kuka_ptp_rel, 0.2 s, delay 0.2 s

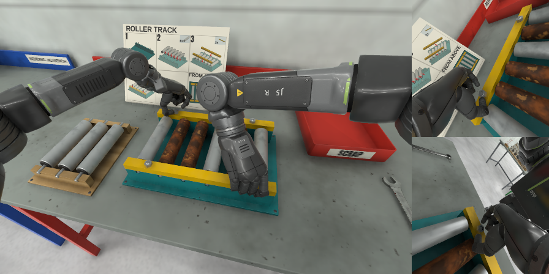R joints 117 1 -112 79 -48 105 33, 410 -11 69, 0 0 -100, -79 -61 0, 17, tips 17 24 107, 17 69 108, 7 43 74, -10 40 66, -21 39 59. L joints 101 44 -90 75 95 -54 -7, 651 230 67, 0 1 -100, -81 59 0, 18, tips 17 -24 107, 17 -69 107, 7 -44 74, -10 -40 66, -22 -39 60. Torso joints 186. Base. Camera 159 20 462, 69 16 -70, 20 -98 -3

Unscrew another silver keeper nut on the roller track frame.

R: GRIP(16.6)
L: PTP_REL {A1 0.01, A2 0.01, A3 0.02, A4 0.10, A5 -0.10, A6 0.07, A7 -0.05}
L: GRIP(16.2)
